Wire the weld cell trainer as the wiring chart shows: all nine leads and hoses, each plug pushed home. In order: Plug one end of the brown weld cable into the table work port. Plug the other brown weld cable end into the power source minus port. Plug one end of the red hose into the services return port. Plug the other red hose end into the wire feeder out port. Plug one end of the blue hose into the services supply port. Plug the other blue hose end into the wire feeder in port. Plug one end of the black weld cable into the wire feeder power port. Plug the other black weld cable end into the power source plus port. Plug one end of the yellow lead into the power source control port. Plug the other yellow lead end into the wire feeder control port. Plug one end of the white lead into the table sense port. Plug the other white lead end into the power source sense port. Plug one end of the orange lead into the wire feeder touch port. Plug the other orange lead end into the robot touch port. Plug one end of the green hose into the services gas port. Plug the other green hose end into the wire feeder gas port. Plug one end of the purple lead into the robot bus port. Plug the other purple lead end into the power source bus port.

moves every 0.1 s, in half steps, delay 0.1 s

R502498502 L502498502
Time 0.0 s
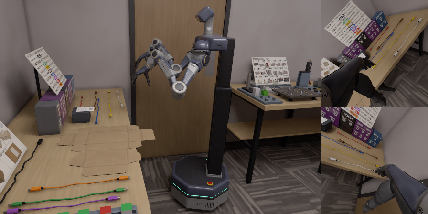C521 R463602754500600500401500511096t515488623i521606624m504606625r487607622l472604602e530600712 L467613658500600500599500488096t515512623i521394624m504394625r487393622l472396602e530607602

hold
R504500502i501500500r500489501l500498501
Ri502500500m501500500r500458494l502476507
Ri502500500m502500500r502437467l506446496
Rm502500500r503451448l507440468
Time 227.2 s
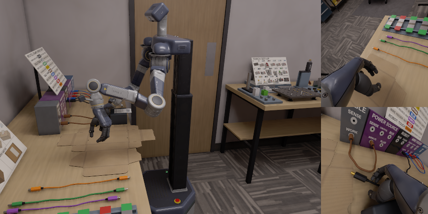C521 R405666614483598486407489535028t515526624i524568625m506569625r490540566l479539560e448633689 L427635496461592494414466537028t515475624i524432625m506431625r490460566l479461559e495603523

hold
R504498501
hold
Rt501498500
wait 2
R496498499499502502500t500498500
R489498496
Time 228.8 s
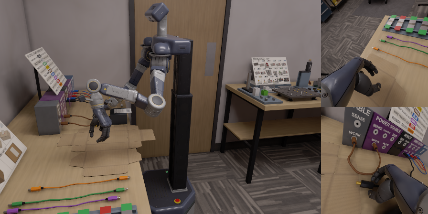C521 R400666607483598487408489537028t515525624i524567625m506568625r490540566l479539560e442630682 L427635496461592494414466537028t515475624i524432625m506431625r490460566l479461559e495603523

R498498493i500503501
R499500497
hold
hold
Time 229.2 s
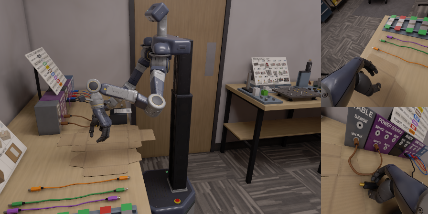C521 R400666605483598487408489537028t515525624i523568626m506568625r490540566l479539560e441629680 L427635496461592494414466537028t515475624i524432625m506431625r490460566l479461559e495603523

Ri501503500
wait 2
R501500503500486500500
R501504504500472500500e503506533
R500506506500468500500
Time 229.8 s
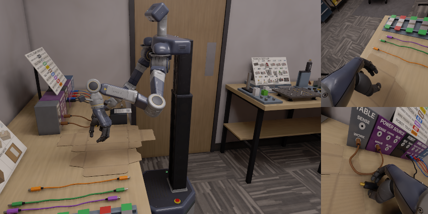C521 R400666605484598485405489531028t516525624i524569626m506568625r490540566l479539560e442629681 L427635496461592494414466537028t515475624i524432625m506431625r490460566l479461559e495603523

R500506506500470500500t499500500i500502500
R501506504500482500500t497500500
hold
Rt496499500
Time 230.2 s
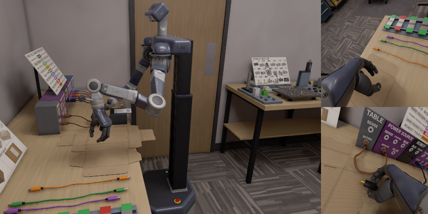C521 R400666605486597482402489514027t518526624i524568625m506568625r490540566l479539560e443631688 L428635496461592494414466537028t515475624i524432625m506431625r490460566l479461559e495603523

Rt496503500i500497500m500496500
Rt497503500i500496500m500495500
Rt498504500i500496500m500495500
Rt498504500i500496500m500495500
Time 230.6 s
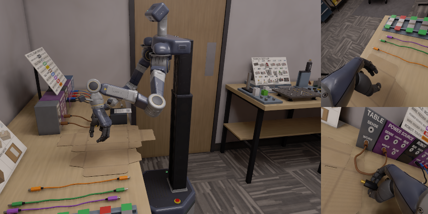C521 R400666605487597482402489514022t517528624i523564625m506564625r490540566l479539560e443631688 L428635496461592494414466537028t515475624i524432625m506431625r490460566l479461559e495603523

Rt498504500i500496500m500495500
Rt498499500i501496500m501500500
Rt498501500i501500500m500499500
Rt499510498i500497499m500495498r500500499l500500499
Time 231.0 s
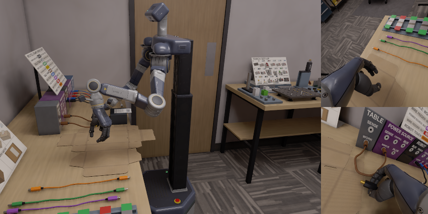C521 R400666605487597482402489514019t517528625i524561625m507562626r490540566l479539560e443631688 L427635496461592494414466537028t515475624i524432625m506431625r490460566l479461559e495603523

Rt500518495i499493497m499491496r500500497l500500497
Rt500522493i498491497m499489496
Rm499490496r500500497l501501497
Rr500500497
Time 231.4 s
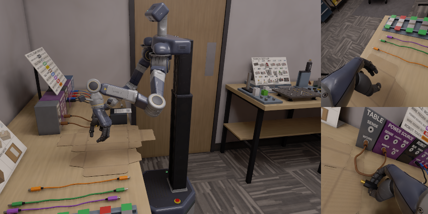C521 R400666605487598482402489514015t517530624i523560625m506560625r490540563l479539557e443631688 L427635496461592494414466537028t515475624i524432625m506431625r490460566l479461559e495603523

Ri499491497l501501498
Rr500500497l500500498
hold
R501504503r500501497l500500498
hold
R502504505
R507498511r499501498l500501499
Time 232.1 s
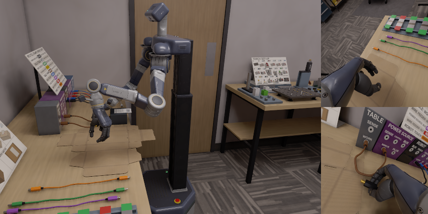C521 R400666605487598482402489514015t517530624i523560625m506560625r490541558l479540553e443631688 L427635496461592494414466537028t515475624i524432625m506431625r490460566l479461559e495603523

R513492517
R516488520t500518495i499492498m500491497r500501499l500501499
R515484522t500515496i499494498m500493497r500502499l500501499
R511478517m500492497
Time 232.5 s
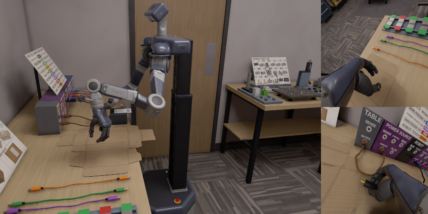C521 R401665608487598483402489514015t516530624i524560625m506561625r490542556l478541552e446632691 L427635496461592494414466537028t515475624i524432625m506431625r490460566l479461559e495603523

R504474512i499493498
R495466513499508496500
R487458519498518493500
R476456526498530487500e462480476
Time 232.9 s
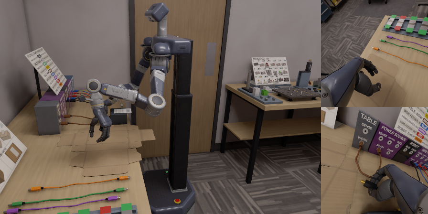C521 R402659611487598483402490516016t516530625i524560625m507561626r490543556l478542551e446632691 L427635496461592494414466537028t515475624i524432625m506431625r490460566l479461559e495603523

R465458534496544482500e456474470
R451464542491558476500t500517495e459474467
R440472549488568475500t500519494i499492497m499490496e464476468
R434484555483572475500t501521493i498491497m499489495e472478477
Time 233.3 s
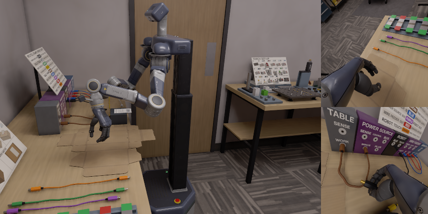C521 R395651618495598482412504547015t516530625i524560625m507561626r490543556l478542551e438628686 L427635496461592494414466537028t515475624i524432625m506431625r490460566l479461559e495603523

R430496560481572476500t501516496i499493498m499491497e477482488
R430508562478568479500e482486496
R431516558476564485500t501517495m500491496e485488501
R437520548478556490500t501519494i498492497m500490495
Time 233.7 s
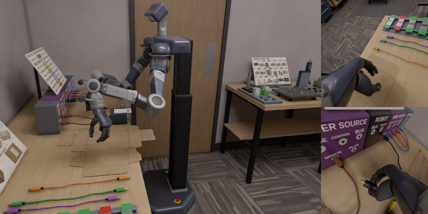C521 R379650630499595469451527583015t516530625i524560625m506561626r490543556l478542551e434624683 L427635496461592494414466537028t515475624i524432625m506431625r490460566l479461559e495603523

R450524535484544492500t501521493i498491497m499489495
R466522518491528497500t501522493
R481516506494516500500
R492510504t501519494i499492497m500490496
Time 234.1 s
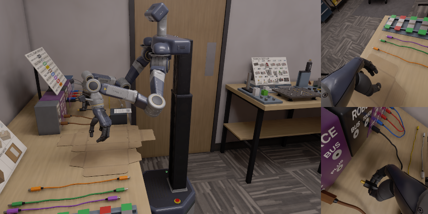C521 R367654637493590458483541590015t516530625i523560625m506560626r490543556l478542551e431622683 L427635496461592494414466537028t515475624i524432625m506431625r490460566l479461559e495603523

R497504503499502502500t501516495i499493497m500492496
R499500504500502500500i499493498
hold
hold
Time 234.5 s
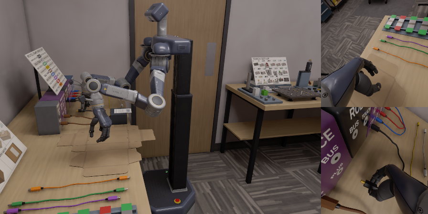C521 R366656637491590457486542590015t516530625i524560625m506561626r490543556l478542551e431622682 L427635496461592494414466537028t515475624i524432625m506431625r490460566l479461559e495603523

hold
hold
R487500500
R470500496
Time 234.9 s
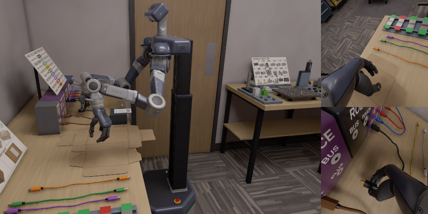C521 R365656637491590457487542590015t516530625i524560626m506561626r490543556l478542551e431622682 L427635496461592494414466537028t515475624i524432625m506431625r490460566l479461559e495603523

R454500492500498500500
R448500492499498497500t501517495
R452500492
R463498496500498500500t501519494i499491497m499490496
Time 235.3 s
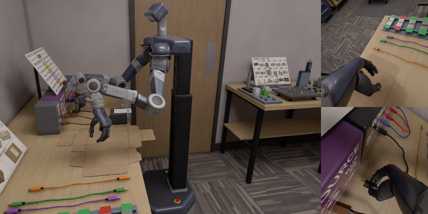C521 R355656635493590456486542590015t516530625i524560626m506561626r490543556l478542551e425616679 L427635496461592494414466537028t515475624i524432625m506431625r490460566l479461559e495603523

R483498500t501521493m499489496
R497498501t501519494m500490496
Rt501516495i498493497m500492496
hold
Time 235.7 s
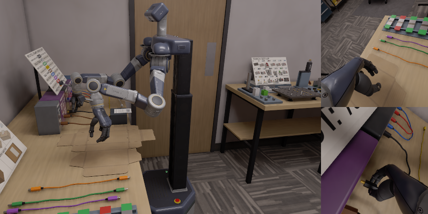C521 R351657634493590456485542589015t516530625i524560625m506561626r490543556l478542551e422612676 L427635496461592494414466537028t515475624i524432625m506431625r490460566l479461559e495603523

R501498503
R493498502500502500500i499493498m500492497
R487498500
R488498498
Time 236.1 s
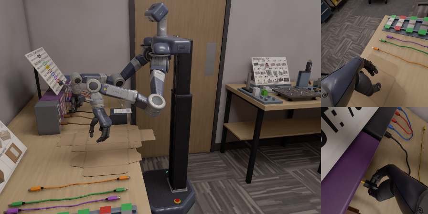C521 R350657634493590457486542590015t516530625i523560625m507561626r490543556l478542551e422611676 L427635496461592494414466537028t515475624i524432625m506431625r490460566l479461559e495603523

R492498499
R494498500
R494498500
R497498501
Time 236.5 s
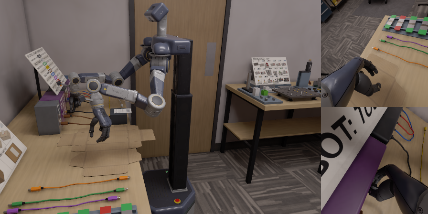C521 R348657633493590457486542590015t516530625i523560625m507561626r490543556l478542551e420609674 L427635496461592494414466537028t515475624i524432625m506431625r490460566l479461559e495603523

R499496502500500500500
Rt501517495i499492498m499490496
Rt502519494i499491497
Rt502525491i498488496m499487494
R496498501t503532487i497485494m499483492
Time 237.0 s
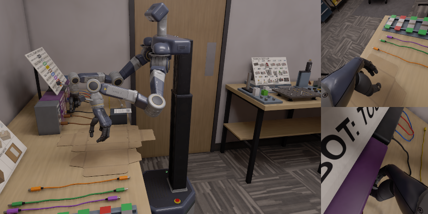C521 R347656633493590457486542590015t516530625i524560625m507561626r490543556l478542551e420608674 L427635496461592494414466537028t515475624i524432625m506431625r490460566l479461559e495603523

R492498497t504533486i497484494
R491496497m498482491
R488494498t504533486
R489498496i498483493
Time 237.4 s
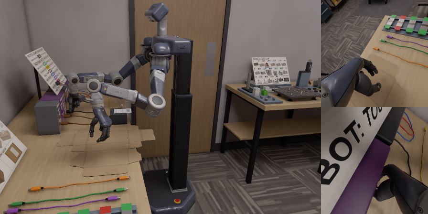C521 R346656632493590457487542590014t516531625i523560625m508560626r490543556l478542551e419606673 L428635496461592494414466537028t515475624i524432625m506431625r490460566l479461559e495603523

R487500495
R485498495
R482494496t506533485
R480492497
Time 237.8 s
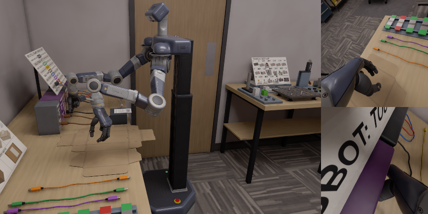C521 R345657632494590457487542590014t514531624i523559625m508561626r490543556l478542551e418604671 L428635496461592494414466537028t515475624i524432625m506431625r490460566l479461559e495603523

R480492497
R487494495
R487494493t506533486i497484494m497483492
R487496493
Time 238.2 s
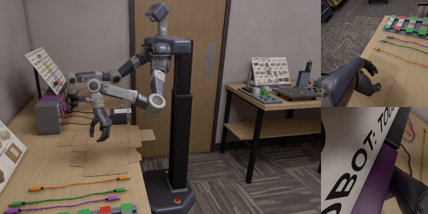C521 R344657632494590457487542590014t513531624i524559625m508561626r490543556l478542551e417602670 L428635496461592494414466537028t515475624i524432625m506431625r490460566l479461559e495603523

R490498492
R497498497
R504498501
R503498503
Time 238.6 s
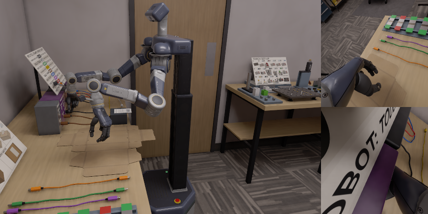C521 R344656632494590457487542590014t511531624i522560626m504561626r490543556l478542551e417602670 L427635496461592494414466537028t515475624i524432625m506431625r490460566l479461559e495603523

hold
hold
R502498501
hold
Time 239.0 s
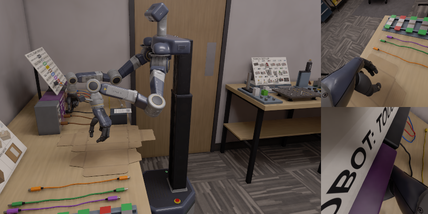C521 R344656632493590457486542590014t512531624i522560626m504561626r490543556l478542551e418604671 L427635496461592494414466537028t515475624i524432625m506431625r490460566l479461559e495603523

R504498501
R506498502t504525491i499487495m501486494
Rt501509498i500495499m501495499
R506498502t500499500i500501500m499501500
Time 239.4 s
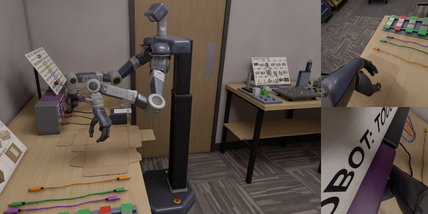C521 R344656632493590457486542590014t513531624i523560626m505561626r490543556l478542551e418605672 L427635496461592494414466537028t515475624i524432625m506431625r490460566l479461559e495603523

Rt500498500i499502500m499502500
Rt499497499i499503499m499503499
Rt499496499i499504499m499503499
Rt501495500i500507500m501506499r500498504l500498504
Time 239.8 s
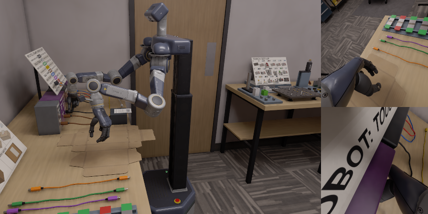C521 R344656632493590457486542590021t512528624i522563625m504564626r490543556l478542551e418605672 L427635496461592494414466537028t515475624i524432625m506431625r490460566l479461559e495603523

Rt502497501i501505501m502504500r500499503l500499503
Rt502499501i501502500r500498506l501498505
Rr500499504l500500503
R502496505t501501500r500500504l500500503
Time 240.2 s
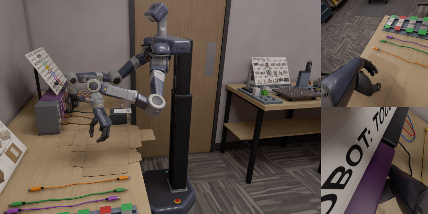C521 R345656632493590457486542590029t514524625i523568626m506569626r490541561l478540555e418605672 L427635496461592494414466537028t515475624i524432625m506431625r490460566l479461559e495603523

R503486510r500500502l500500502
R508474513500498500500r500500502
R521458518501492503500r500500502l501500501
R540446520503484503500r500500502l501500501e509526535
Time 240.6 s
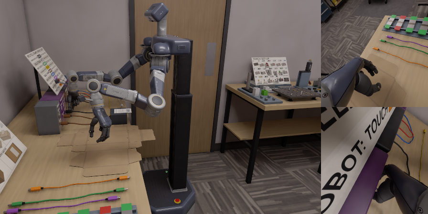C521 R346652634493590457485542590029t515525625i523568625m506569626r490541564l478540558e418606673 L427635496461592494414466537028t515475624i524432625m506431625r490460566l479461559e495603523

R561438515504474506500r500499501e517534542
R577436510506464508500r500499501l500499501
R571446508505466510500
R556462505504474508500
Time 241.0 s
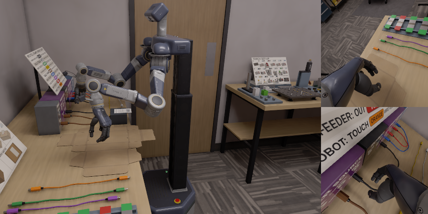C521 R359639636497591459464537586029t515525625i523568625m506569626r490540566l479539559e422614682 L427635496461592494414466537028t515475624i524432625m506431625r490460566l479461559e495603523

R533476503503482503500
R516488503502490501500
R508494503
hold
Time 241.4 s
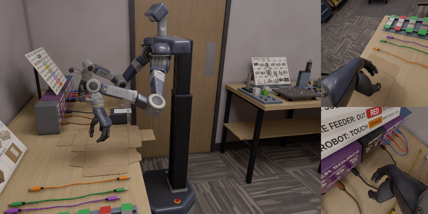C521 R365635637499592461454534582029t515525625i523568625m506569626r490540566l478539559e425617685 L427635496461592494414466537028t515475624i524432625m506431625r490460566l479461559e495603523

hold
hold
Lt500506501i501491500m500497500
Lt499525501i500473498m500483500r499499511l500500502
Lt498543495i499456492m499463496r497479539l499495526
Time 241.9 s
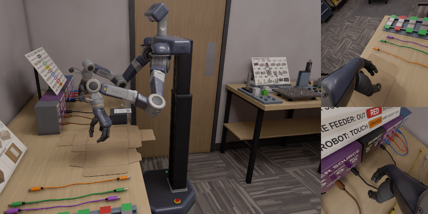C521 R366635637499592460454534582029t515525625i523568625m506569626r490540566l478539559e425617685 L427635496461592494414466537036t515478625i524426625m506429625r490460567l479461560e495603523

Lt499550484i497453484m498450487r496439546l495465545
Lt500536482i497469486m498459484r497414523l491423527
Lt501519486i498483489r500438501l491422496
Lm500490493r502473492l495452478
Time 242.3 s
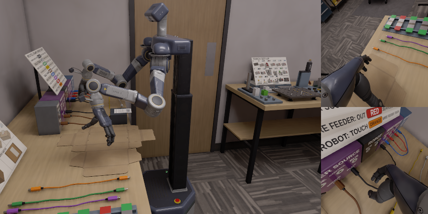C521 R366635637499592460454535582029t515525625i523568625m506569626r490540566l478539559e425617685 L427635496461592494414466537096t514532611i521375611m504376612r486388614l472404604e495603523

Lt501502497m500496497r501489493
Ll500496495
Lr500495497 B500496500
Ll500499499 B499487500
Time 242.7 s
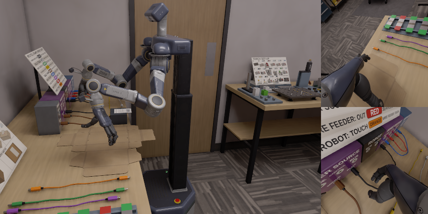C521 R366635637499592461454534582029t515525625i523568625m506569626r490540566l478539559e425617685 L427635496461592494414466537096t515536606i521370607m504370608r487370605l469376585e495603523

B498477501
B497468501
B496460501
B495452501
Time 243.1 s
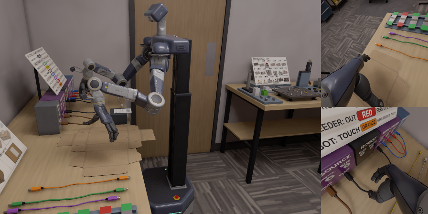C521 R364635648499592461454534582029t515525625i523568625m506569626r490540566l478539559e424617694 L426635507461592494414466537096t515536606i521370607m504370608r487369604l469375584e494603532

B495446501
B494441502
B494437502
B494434502
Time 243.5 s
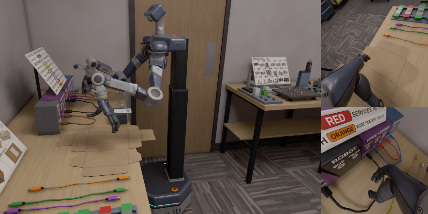C521 R362635671499592461453534581029t515525625i523568625m506569626r490540566l478539559e421617717 L424635531461592494413466537096t515536606i521370607m504370608r487369604l469375583e492603555

B494433501
B494433501
B494435502
B494438502
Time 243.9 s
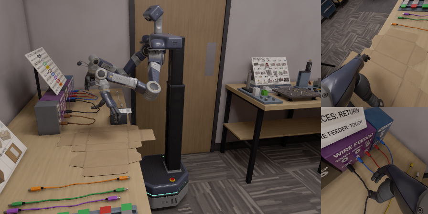C521 R358635701499592460453535581029t515525625i523568625m506569626r490540566l478539559e417617746 L421635561461592494413466537096t515536606i521370607m504370608r487369604l469375583e489603585

B494442501
B495447501
B496454502
B496462501
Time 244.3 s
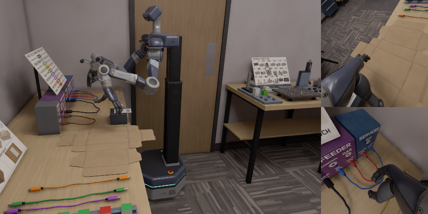C521 R355635725499592460452535581029t515525625i523568625m506569626r490540566l478539559e414617771 L419634585461592493413466536096t515536606i521370607m504370608r487369604l469375583e486603610

B497471501
B498480501
B499490500
hold
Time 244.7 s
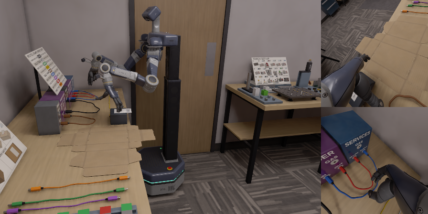C521 R353635736500592460452535581029t515525625i523568625m506569626r490540566l478539559e412617784 L418634597461592493413466536096t515536606i521370607m504370608r487369604l469375583e485603624

hold
hold
hold
hold
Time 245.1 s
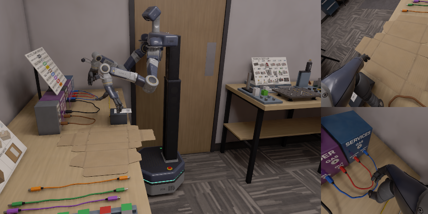C521 R354635735499592461452534581029t515525625i523568625m506569626r490540566l478539559e412617785 L418635596461592493413466536096t515536606i521370607m504370608r487369604l469375583e485603624

hold
hold
hold
L511502517500516494500e512496496
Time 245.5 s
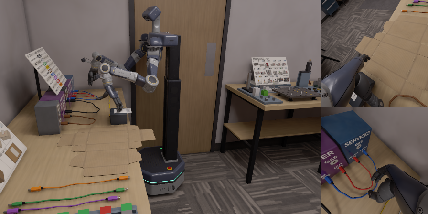C521 R354635736499592460452535581029t515525625i523568625m506569626r490540566l478539559e412617785 L418635596461592493413466536096t515536606i521370607m504370608r487369604l469375583e485603625

L521504535498534489500e525492495
L529504549495550483500e540480489
L535508560493562478500e546456479
L539514568490570475500e550430469
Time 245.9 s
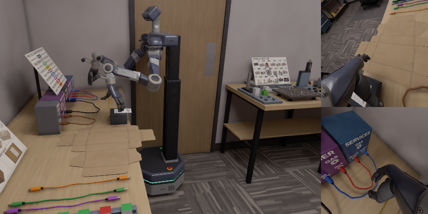C521 R354635736499592460452535581029t515525625i523568625m506569626r490540566l478539559e412617785 L423636604470595501425475561096t515536606i521370607m504370608r487369604l469375583e491601623

L540520570489572477500e543414469
L539524568489566479500e528434481
L537526563487558482500e520466492
L527522548489542490500
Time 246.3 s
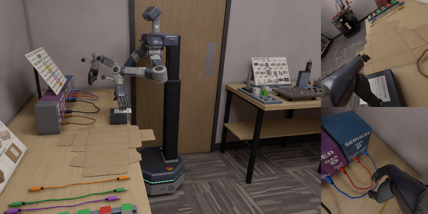C521 R354635736499592460452535581029t515525625i523568625m506569626r490540566l478539559e412617785 L432641619488599503463493592096t515536606i521370607m504370608r487369604l469375583e500586618

L518516532492528493500
L510508519495516496500
L505504508499508497500
L502502505500504500500
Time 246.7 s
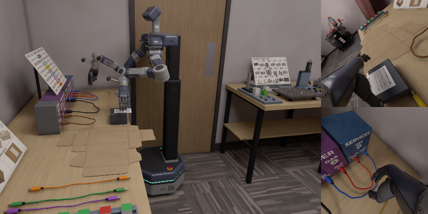C521 R354635736499592460452535581029t515525625i523568625m506569626r490540566l478539559e412617785 L435645625493600499481500598096t515536606i521370607m504370608r487369604l469375583e503584617

hold
hold
hold
L494504500
L484512498498500499500
